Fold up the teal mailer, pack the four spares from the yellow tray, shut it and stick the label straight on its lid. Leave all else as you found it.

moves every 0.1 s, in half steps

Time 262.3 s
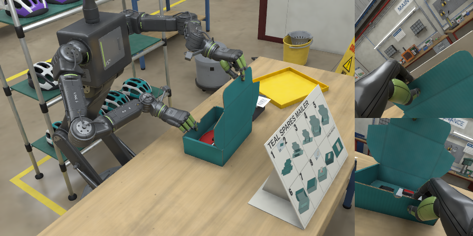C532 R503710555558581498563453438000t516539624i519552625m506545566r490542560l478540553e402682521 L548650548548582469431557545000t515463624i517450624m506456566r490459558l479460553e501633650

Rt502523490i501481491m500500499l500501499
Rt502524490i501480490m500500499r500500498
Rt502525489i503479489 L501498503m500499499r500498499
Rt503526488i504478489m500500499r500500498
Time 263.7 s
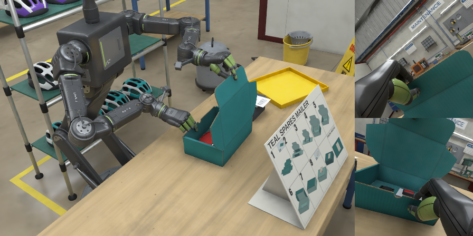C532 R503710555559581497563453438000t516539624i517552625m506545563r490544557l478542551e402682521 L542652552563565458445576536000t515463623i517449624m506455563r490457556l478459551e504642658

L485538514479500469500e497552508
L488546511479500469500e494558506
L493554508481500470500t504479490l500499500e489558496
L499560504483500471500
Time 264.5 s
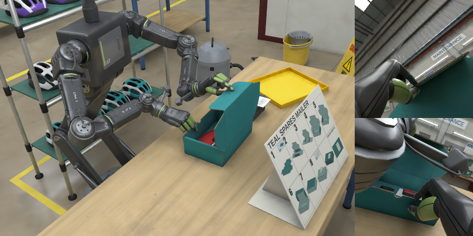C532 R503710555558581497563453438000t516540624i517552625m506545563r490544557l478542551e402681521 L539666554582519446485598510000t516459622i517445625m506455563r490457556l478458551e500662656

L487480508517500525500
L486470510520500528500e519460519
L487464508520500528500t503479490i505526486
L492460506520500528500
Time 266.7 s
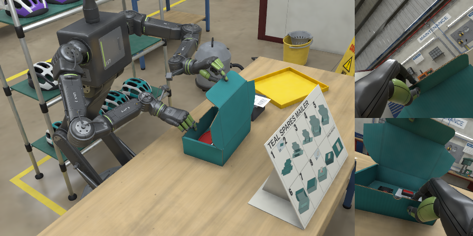C532 R501707555559581497562453437000t515536624i517555625m506545563r490543557l478542551e401680519 L532655558572550452458587528000t516463623i516444625m506455563r490457556l478458551e505649663

R458420462513498494500t500476500i498525500m500499504r500499504l501498505 L474468561493504514500t500525502i499468499m500500505r500502506l501502505e513488553
R464432428524498492500t500481500m500499507r500498506l501497505 L516490563487508525500t499521501i499476500m500501508r500502504l501503506e512502574
R472440412531498490500t500491500i500509500m500500506l501498506 L536502561484510533500i499490500m500502507r500502506l500502503e509508584
R474442410534498489500m500500506r500498503 L537502562484510534500i500501501m500501505r500501505l500500502e503508586
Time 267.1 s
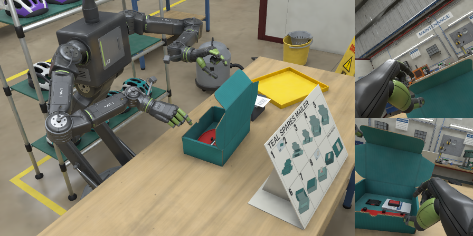C532 R493692541563577511560460431032t515514624i515579625m506543571r490541563l479539556e385667510 L531652571560557444445581523036t515487624i515416624m506456571r490459561l478461557e507648678

R476440413534496489500r500499503l500500503 L537500564484510534500m500500503l500500502e499502587
R474440417534496489500r500500502 L535498568484510533500l501501503e495496587
R474442419532498488500l500500502 L535500568484510533500r500500501e490496583
R476444419532498488500r500500501 L536500566484510533500r500500501e485498579
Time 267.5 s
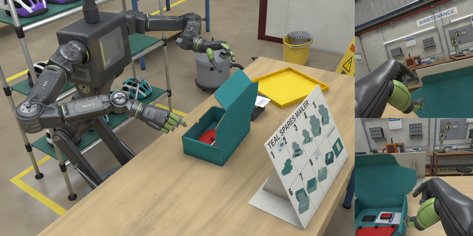C532 R488679523569566530559474424033t515514624i515579625m506544574r490540566l479539559e367652507 L539653584540562433428567519036t515488624i515418626m506456574r490460565l479461559e506648697

R481450421531496490500 L535500563485510531500e482492574
R491456425531496490500 L532502560487510531500
R523472436529498489500 L532500558487510529500
R559494449529498489500 L532498558486508529500
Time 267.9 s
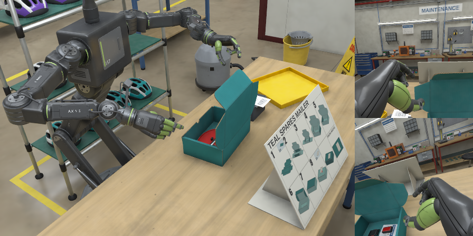C532 R488670507573551546559487421033t515514624i515579625m506544574r490540566l479539560e363646507 L545653597520561424415550518036t515488624i515418626m506456574r490460566l479461560e502646713

R577506462529498489500 L535502557486508529500
R582502465529498491500 L536506555488508528500
R569502473524498493500 L534510542488508528500
R536500487512500496500 L539528503485510531500e509474486
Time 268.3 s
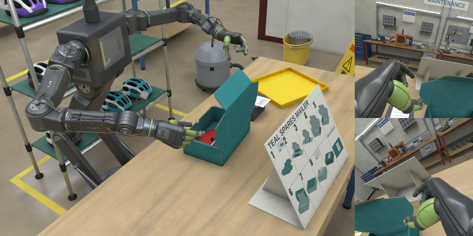C532 R504670499574537556560499420033t515514624i515579625m506544574r490540566l479539560e380653506 L552654606504557418408535519036t515488624i515418626m506456574r490460566l479461560e498642721

L542540472485510531500
L533532467490506522500
L521522478493504514500
L519518483494502511500
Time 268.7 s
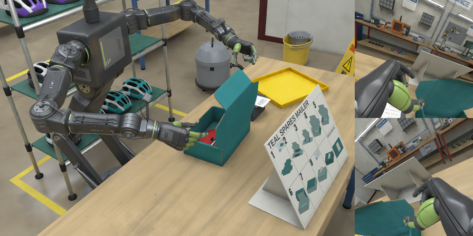C532 R506670498575534557560501420033t515514624i515579625m506544574r490540566l479539560e381653506 L560662601488547413404518523036t515488624i515418626m506456574r490460566l479461560e502636713

L522516485494502511500e510530472
L519518483495504513500e508560471
L527526478492506516500e506580458
Re506512502 L539538467488508523500
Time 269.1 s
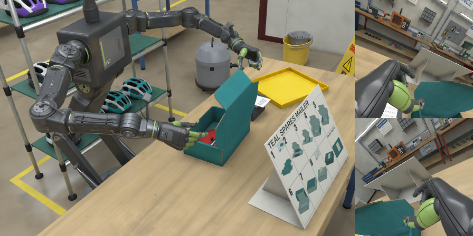C532 R506670498575534557560500420033t515514624i515579625m506544574r490540566l479539560e381653506 L565666596481541411404509525036t515488624i515418626m506456574r490460566l479461560e504647706

L534536470488506523500
L514518486
R497496503501500498500 L500498500499500502500
hold
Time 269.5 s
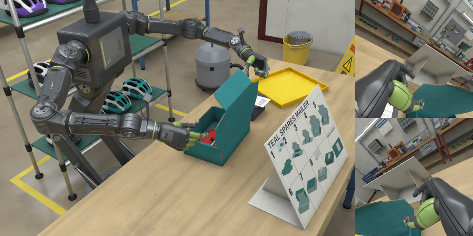C532 R507671498575534557560501420033t515514624i515579625m506544574r490540566l479539560e381654506 L570671592474534410404500528036t515488624i515418626m506456574r490460566l479461560e505656697

hold
R521504512500498500500 L496506475500498500500
R544510520 L493514447500496500500
R551514522500496500500 L492518433500494500500
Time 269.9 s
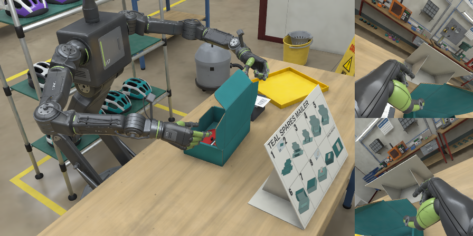C532 R509671500575534558561501421033t515514624i515579625m506544574r490540566l479539560e385656507 L569672588474534410404500527036t515488624i515418626m506456574r490460566l479461560e505656692

R548512521500496500500 L494516440500494500500
R545512522 L491508465
R541510521500498500500
R526504516 L496496505
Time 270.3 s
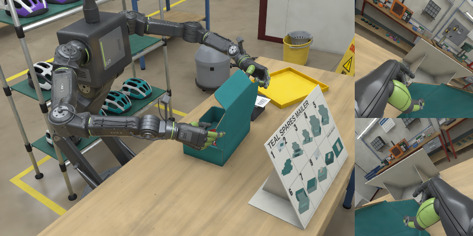C532 R521675504573533560563501422033t515514624i515579625m506544574r490540566l479539560e396660509 L568676578477534409403500524036t515488624i515418626m506456574r490460566l479461560e506656686

hold
hold
hold
Rt500505500i500495500 Lt500495501i500505500
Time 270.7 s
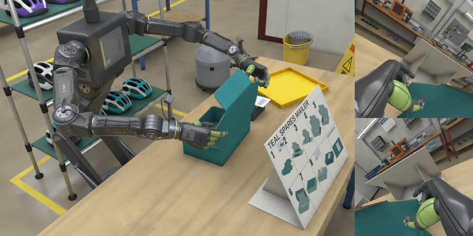C532 R523675505573533560563501422033t515514624i515579625m506544574r490540566l479539560e397660509 L568675578477534409403500524036t515488624i515418626m506456574r490460566l479461560e506656686

R499498504 L497498501
R499498504t500505500 L497500501t500495500i500505500
Rt500504500i500496500 Lt500496500i500505500
Rt500504500i500496500 L497498501t500496500i500505500
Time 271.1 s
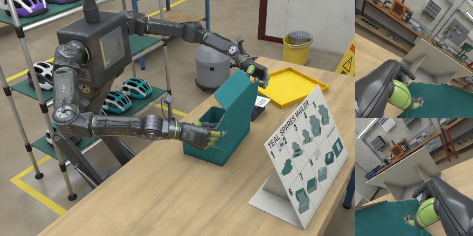C532 R523676505573533560563501422025t516519625i515574625m506544574r490540566l479539560e397660509 L568676578477534409403500524027t515482624i515424626m506456574r490460566l479461560e506656686

Rt500504500i500496500 Lt500496500i500505500
Rt499504500i499496500 Lt500496500i500505500
Rt499505500i499496500 Lt500495500i500505500
Rt500505500i500496500 Lt500496500i500506500
